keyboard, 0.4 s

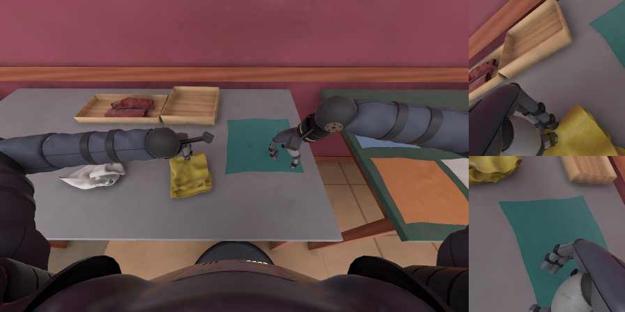R 163 425 287, 16 97 -21, -59 26 76, 52, tips 15 13 124, 24 80 126, 6 80 125, -10 40 66, -22 39 59. L -171 469 338, 0 100 0, 23 0 -97, 0, tips 14 -37 125, 24 -48 125, 6 -50 126, -10 -42 56, -22 -42 51. Base. Head 0 54. Camera 522, 0 81 58, 100 0 0

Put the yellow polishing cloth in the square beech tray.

R> x1 L> a7 r6 w20 e1
